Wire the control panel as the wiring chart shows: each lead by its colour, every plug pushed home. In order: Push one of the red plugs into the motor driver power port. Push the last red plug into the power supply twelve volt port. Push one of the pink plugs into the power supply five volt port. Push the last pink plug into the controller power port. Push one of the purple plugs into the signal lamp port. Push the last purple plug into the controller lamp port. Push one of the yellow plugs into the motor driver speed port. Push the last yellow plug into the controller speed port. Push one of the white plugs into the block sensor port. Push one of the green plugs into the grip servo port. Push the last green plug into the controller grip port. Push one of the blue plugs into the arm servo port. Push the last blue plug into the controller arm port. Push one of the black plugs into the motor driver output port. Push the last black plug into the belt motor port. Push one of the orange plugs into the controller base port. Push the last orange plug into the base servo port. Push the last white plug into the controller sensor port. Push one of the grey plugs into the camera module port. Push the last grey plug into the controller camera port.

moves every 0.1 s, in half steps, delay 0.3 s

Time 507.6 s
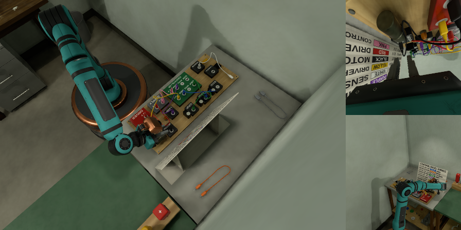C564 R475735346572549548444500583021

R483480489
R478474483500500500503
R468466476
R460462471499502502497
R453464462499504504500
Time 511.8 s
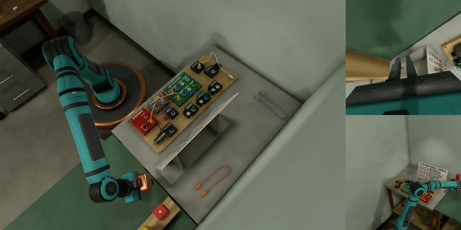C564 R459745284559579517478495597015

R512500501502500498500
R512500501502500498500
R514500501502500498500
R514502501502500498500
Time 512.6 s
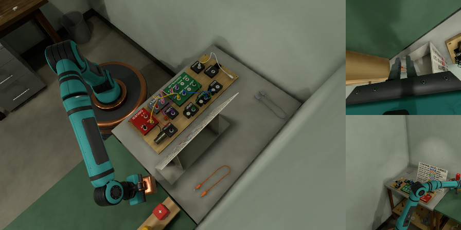C564 R463747283560578520478492597015

R512502503502500498500
R512502503
R512502503
R512502503502500498500
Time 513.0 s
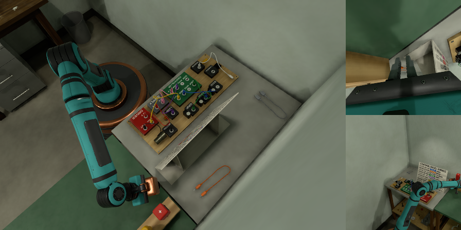C564 R466748283560577522478490597015

R511502505
R511502505
R513502505
R514502503
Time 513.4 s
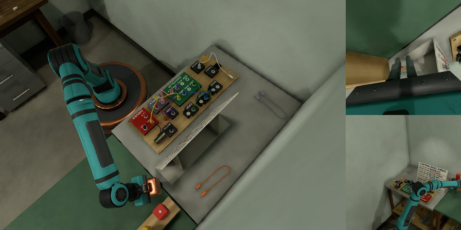C564 R468749283561576523478488597015

R514502503
R513500505
R513500505498500498500
R513500505
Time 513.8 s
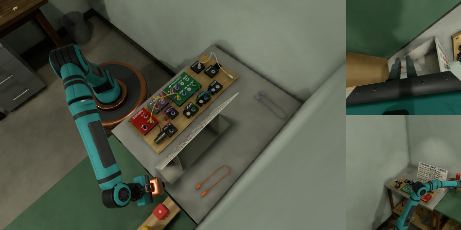C564 R470750283561576523478488597015

R513500505498500500500
R513500505498500500500
R513500505
R513500505496500499500
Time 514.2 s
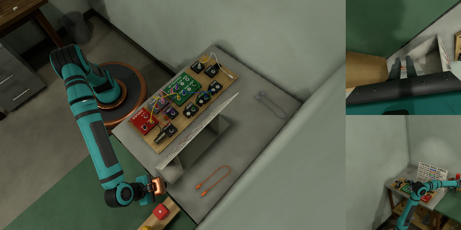C564 R472750284562575523478489597015

R513500505
R513498505496498501500
R512500503
R514500503498498501500
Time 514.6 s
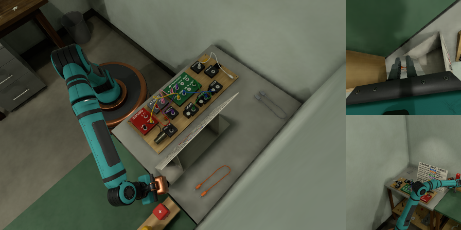C564 R475751284562576522477490597015

R514500503498498501500
R513496505
R514496503498496501500
R512496503
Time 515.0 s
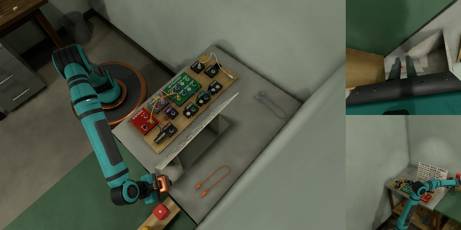C564 R477751285561576521476492597015

R512498503498496501500
R511496505
R513496506498498501500
R514496504498498501500
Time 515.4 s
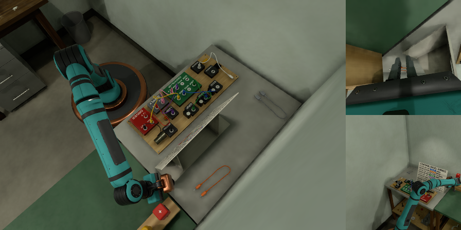C564 R480751285560577522475492596015

R514496504498496501500
R513496504
R513496506498496501500
R511496505
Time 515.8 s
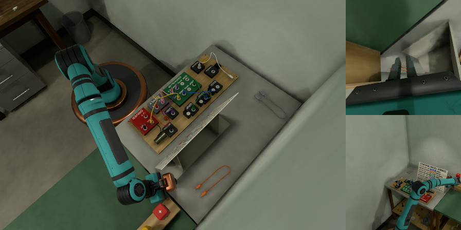C564 R482751286559578522473493596015

R511496505498498501500
R511498503499498504500
R513498504499498504500
R513498504499498504500
